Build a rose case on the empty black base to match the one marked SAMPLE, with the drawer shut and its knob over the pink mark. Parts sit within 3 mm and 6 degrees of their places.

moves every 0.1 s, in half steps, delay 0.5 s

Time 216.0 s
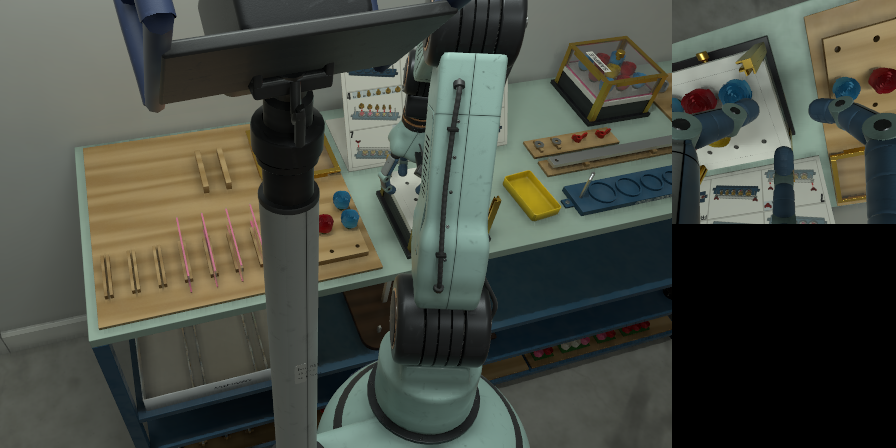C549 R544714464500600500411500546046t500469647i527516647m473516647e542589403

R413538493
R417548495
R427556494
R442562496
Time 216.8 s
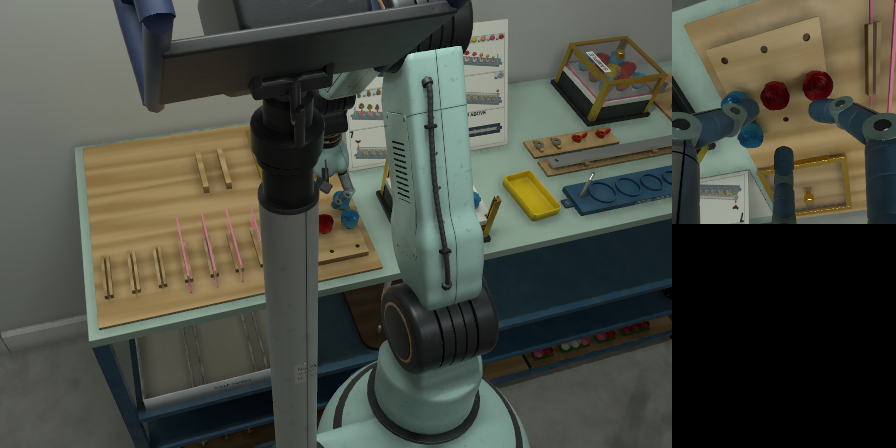C549 R507724461501600500411501546046t500469647i527516647m473516647e529594408

hold
R500500500
hold
R500502500
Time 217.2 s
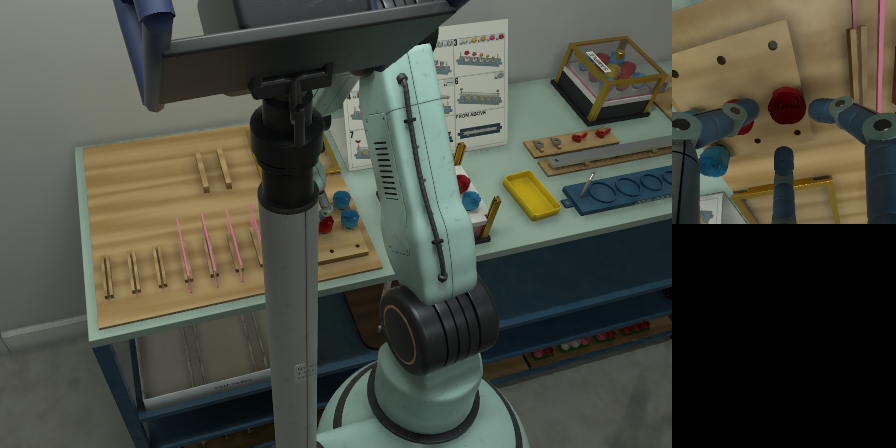C549 R499736460500600500411500546046t500469647i527516647m473516647e522601416

R500510500
R501520501
R501526501
R501526501
R500526503
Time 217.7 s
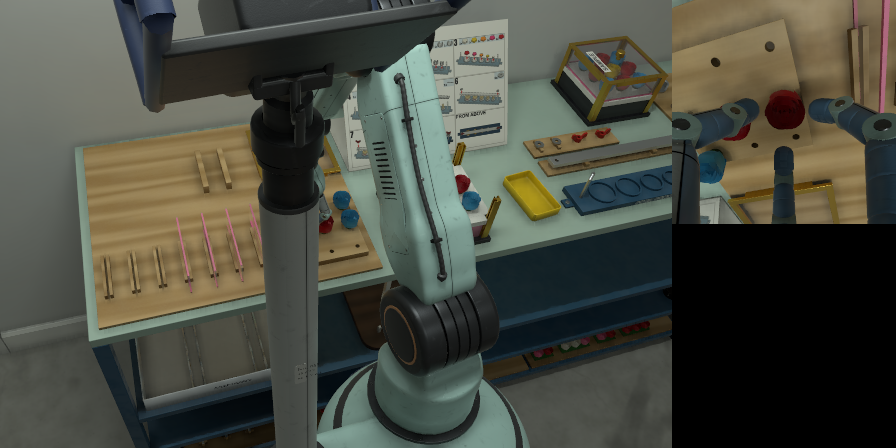C549 R499737460500600500411500546046t500469647i527516647m473516647e521602417

R501524501
R500516500
hold
hold
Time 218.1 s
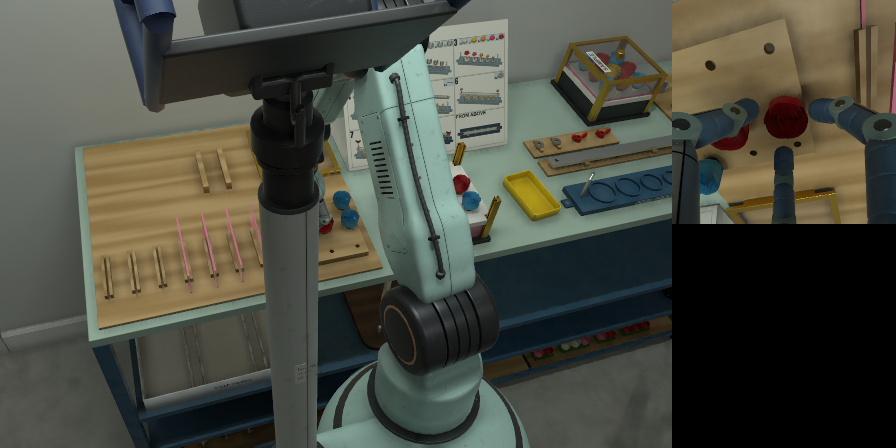C549 R499742460500600500411500546046t500469647i527516647m473516647e520605420

hold
R501500499t500505500i496497500m505497500
hold
Rt500505500i496498500m505497500
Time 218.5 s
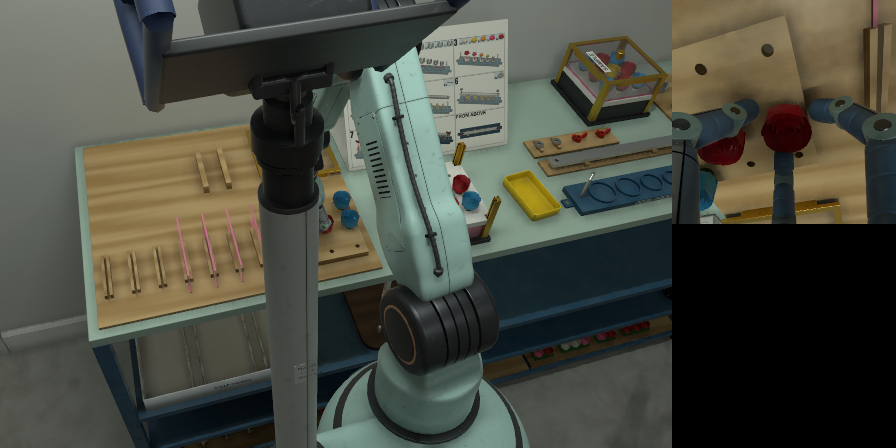C549 R499746461500600500411500546046t500469647i527516647m473516647e519607422

Rt500505500i496498500m505497500
Rt500505500i496498500m505497500
Rt500505500i496498500m505497500
Rt500502499i497498499m503498499
Rt500505497i493496496m507496496
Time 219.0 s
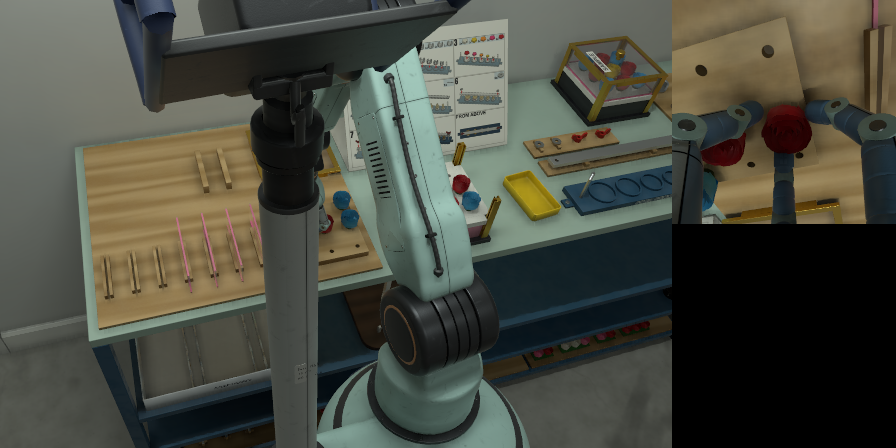C549 R499746460500600500411500546038t500473647i524513647m477513647e519607422

Rt500506497i491494496m509495495
Ri491495496
hold
hold
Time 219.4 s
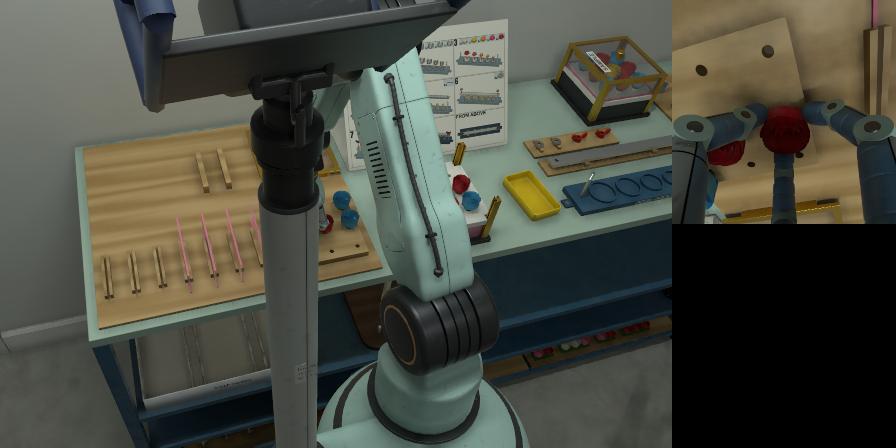C549 R499746460500600500411500546032t500477647i522513647m480512648e519607422

hold
hold
hold
hold
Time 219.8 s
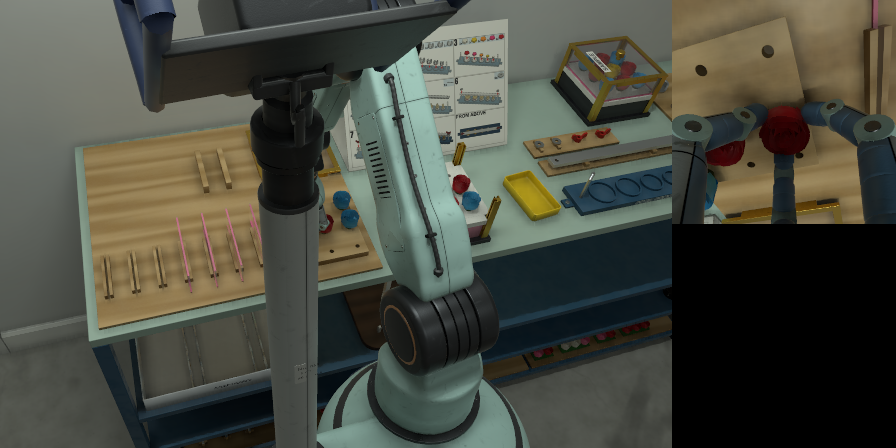C549 R499746460500600500411500546031t500477646i521512646m481511646e519607422

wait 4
R500490500
R499480501
R497476500
R499478501
R500476500
R501468501
R506454500
R513442499
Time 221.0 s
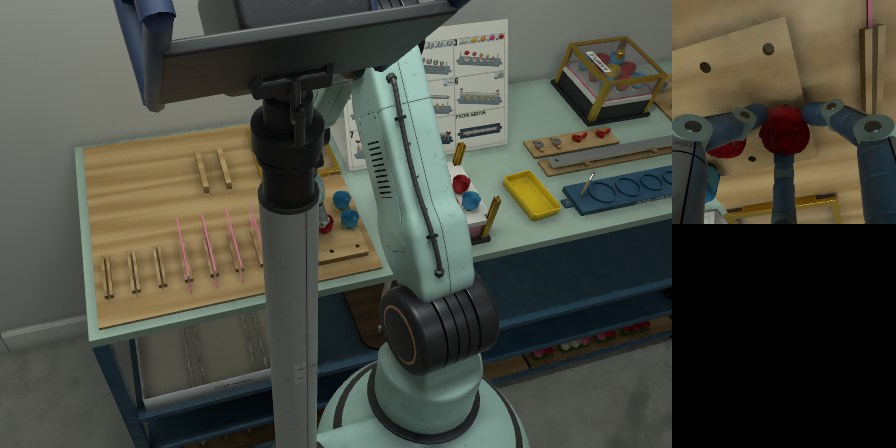C549 R499743460500600500411500546031t500477646i521512646m481511646e519606421

R524432505
R538428512
R553432517
R563440518
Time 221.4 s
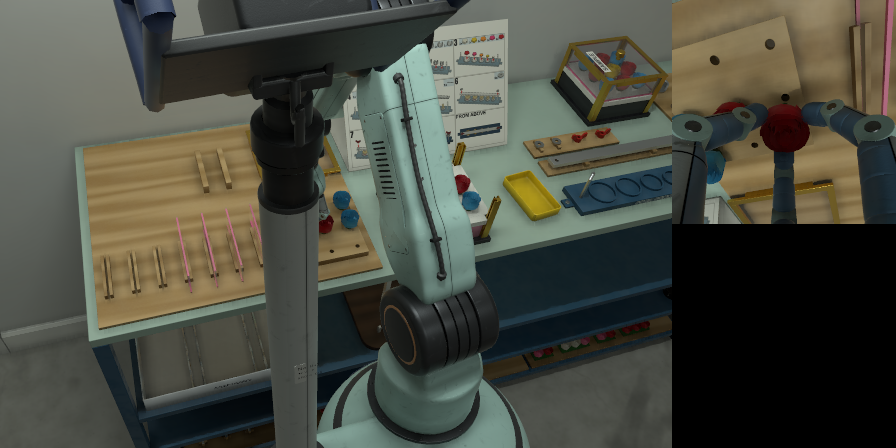C549 R499737461500600500411500546031t500477646i521512646m481511646e521603418

R574456522
R581474524
R582486525
R582490525m507495497
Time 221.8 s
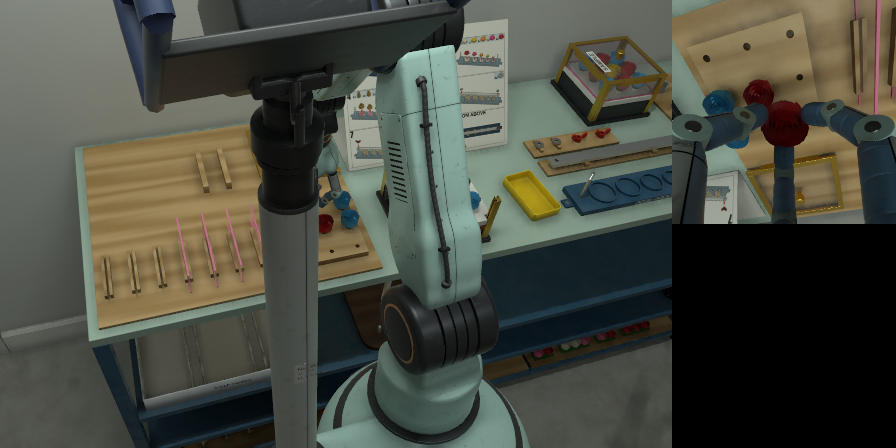C549 R506722462500600500411499546031t500477646i521512646m481511646e527595409

R583494522
R581496521
R582496525
R585498528
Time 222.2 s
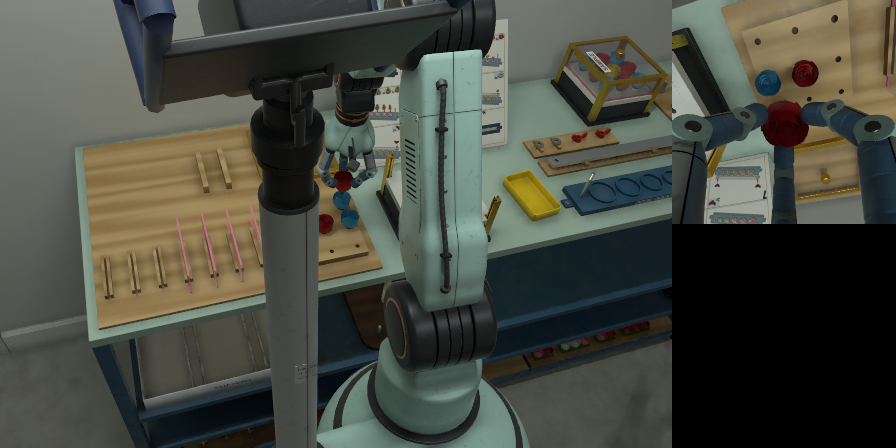C549 R524713468499600500411499546031t500477646i521512646m481511646e536591405

R584508526
R578520523
R556534517
R536544510
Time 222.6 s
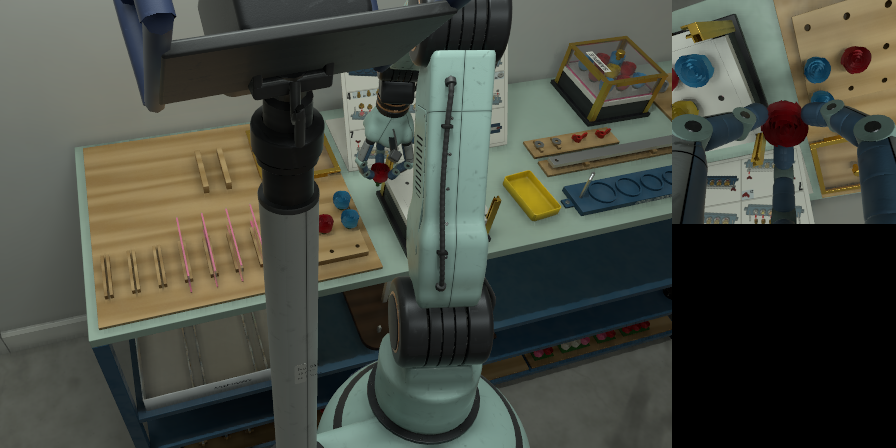C549 R542712473499600500411499546030t500477646i521512646m481511646e542592408

R517542504
R506534500
R501518499t500507497i493494496m507496497
hold
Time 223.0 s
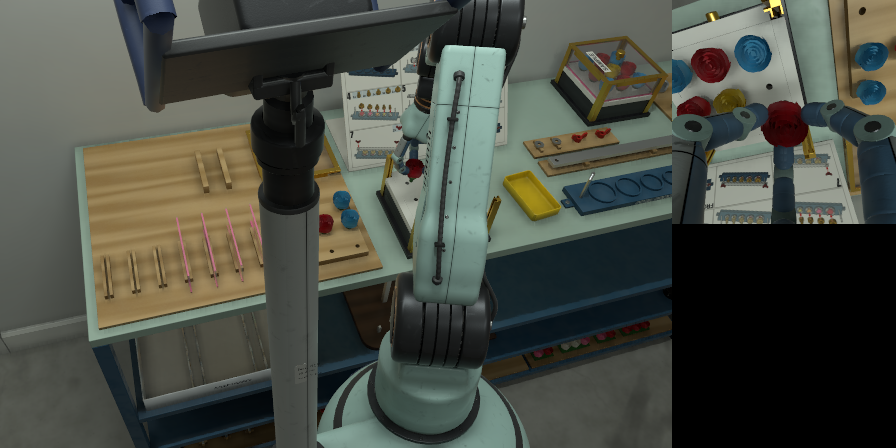C549 R557715478499600500411499546030t500477646i521512646m481511646e547595412

hold
hold
R500510500
R499518499
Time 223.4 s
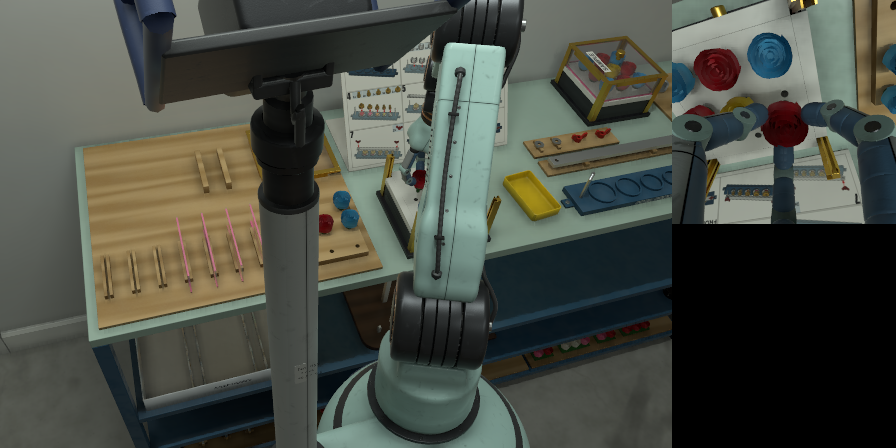C549 R561723479500600500411500546030t500477646i521512646m481511646e549599418

R500520500
R500518500
R500512500
hold
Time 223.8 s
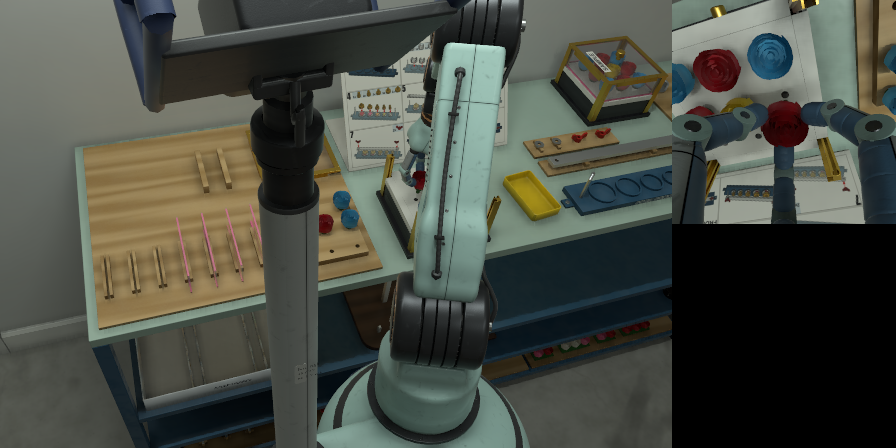C549 R561723479500600500411500546030t500477646i521512646m481511646e549599418

hold
hold
R500502500
R500506500
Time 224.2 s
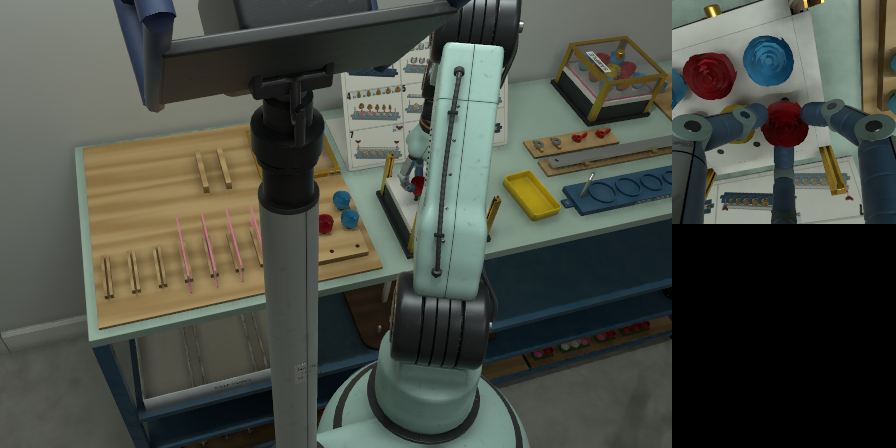C549 R561727479500600500411500546030t500477646i521512646m481511646e549601421

R500510500
R500512500
R500512500
R500510500
R500510500
R500510500
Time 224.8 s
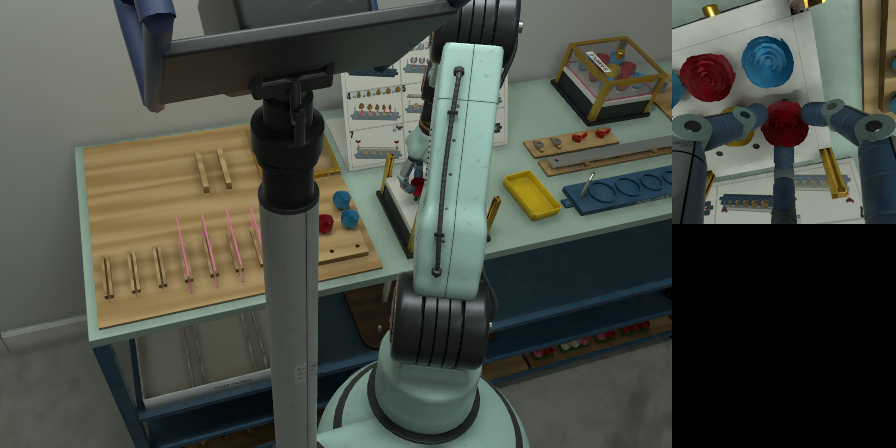C549 R561728479500600500411500546030t500477646i521512646m481511646e549601421

R500508500
Ri492495497m506495497
R500500500
hold
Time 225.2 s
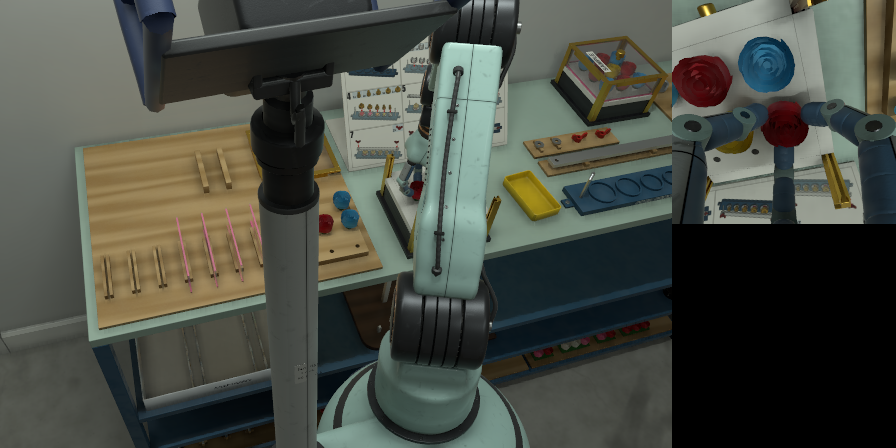C549 R561730479500600500411500546030t500477646i521512646m481511646e550602423

hold
hold
hold
hold
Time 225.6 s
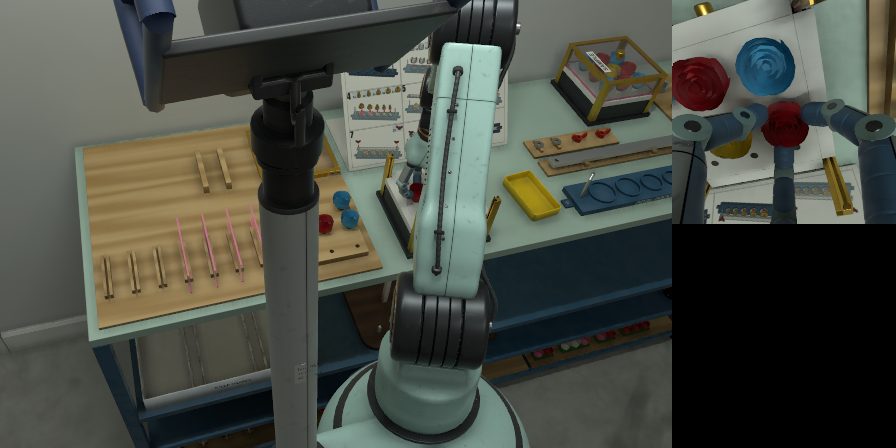C549 R561732479500600500411500546030t500477646i521512646m481511646e550603424

Rt500506498i493495498m506496498
Rt500503499i497498499m503498499
Rt500499500i501500500m499500500
Rt500497500i502501500m498501500
Rt500497500i502501500m497501500
Rm498501500
Rm498501500
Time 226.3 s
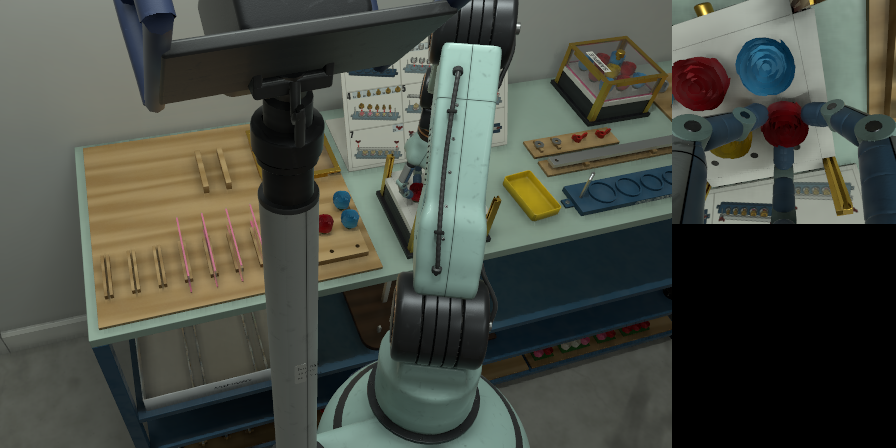C549 R561732479500600500411500546031t500477646i521512646m480511646e550603424

Rt500499500m498501500
Rt500502500i498499500m502499500
R500490500t500504500i496498500m504498500
R500476500t500499500i501501500m499501500
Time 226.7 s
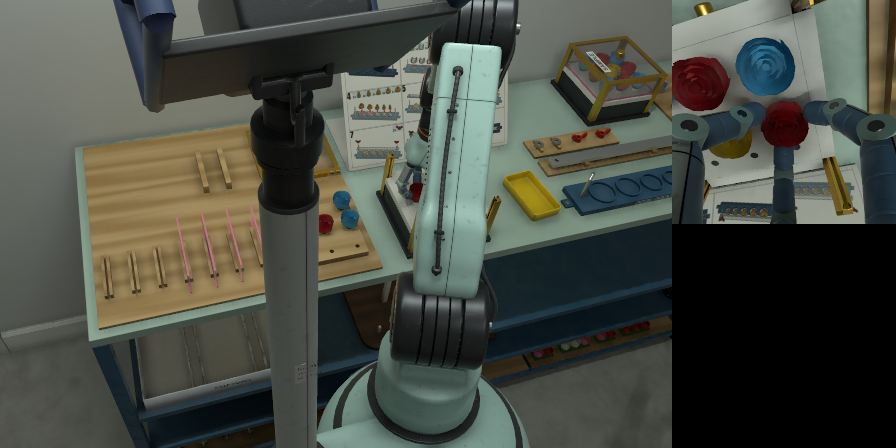C549 R561732479500600500411500546037t500474646i523513646m478512646e550603424

R500468500t500497500
R500468500
R500462500t500497500i502501500m497502500
R500452500t500497500i502501500
R500448497i502501500m497502500
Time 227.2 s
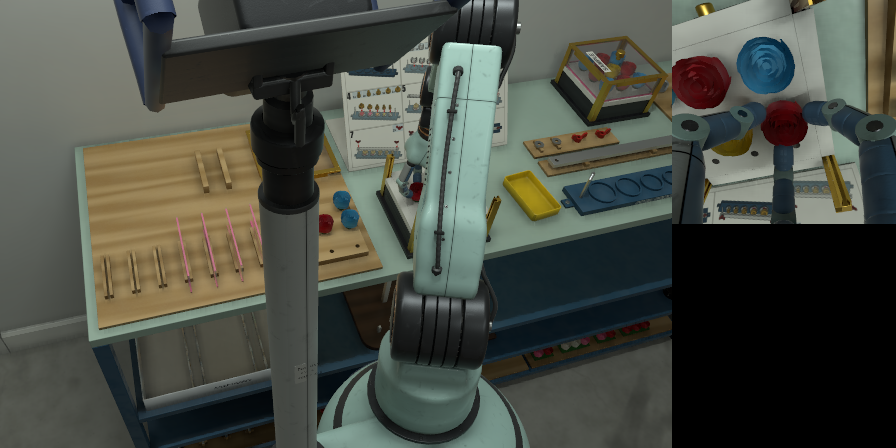C549 R561730479500600500411500546034t500475646i522512646m479512647e550603423

R500448497i502501500
R500462500t500499500m499501500
R500484500
hold
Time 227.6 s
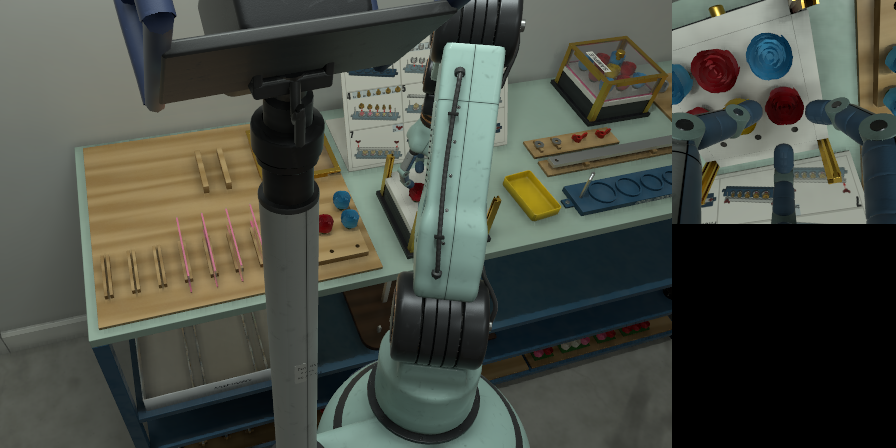C549 R561722479500600500411500546041t500471646i525514646m475514647e549599419

hold
R486500502
R470500503
R450500505
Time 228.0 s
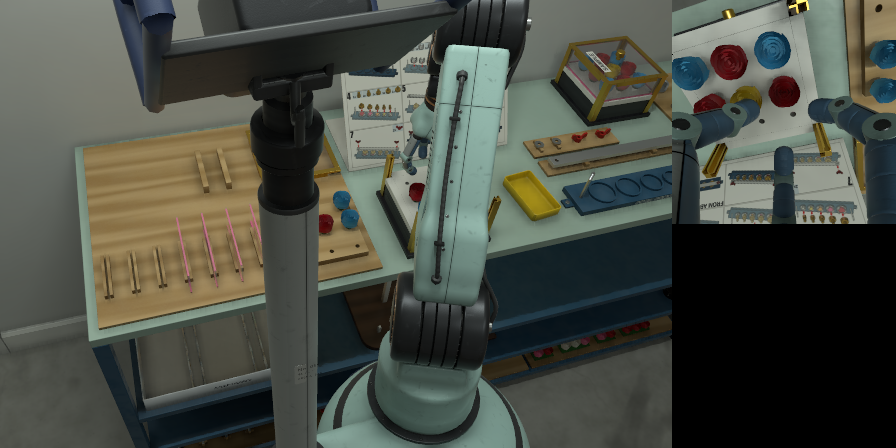C549 R561713479500600500411500546046t500469646i527515646m473515647e548595413

R436500507t500499500m499500500
R420500508
R415506507
R415522507
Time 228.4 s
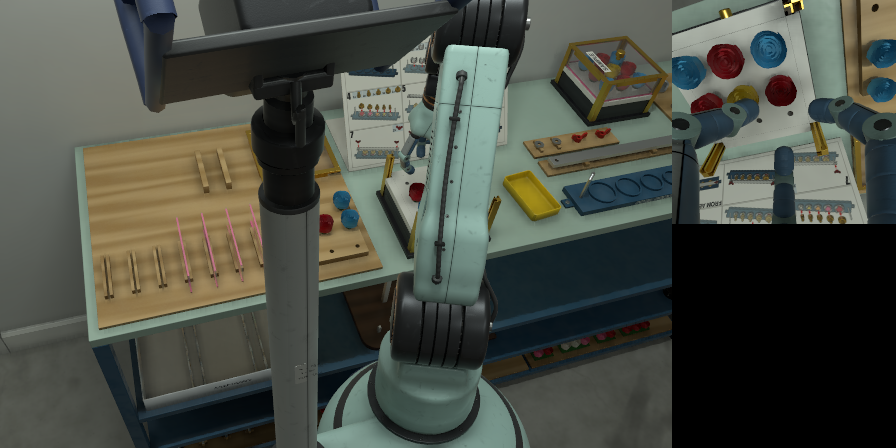C549 R558713479500600500411500546046t500469646i527515646m473516647e547595413

R422540506
R430558507
R440568506
R457568504
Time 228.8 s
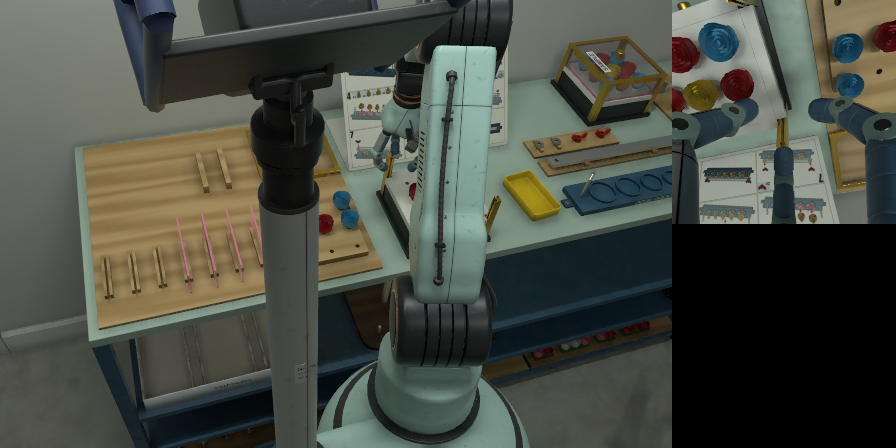C549 R544713480500600500411500546047t500468646i527515646m473516647e543595413

R472564502
R484550501
R493534501
R499518499
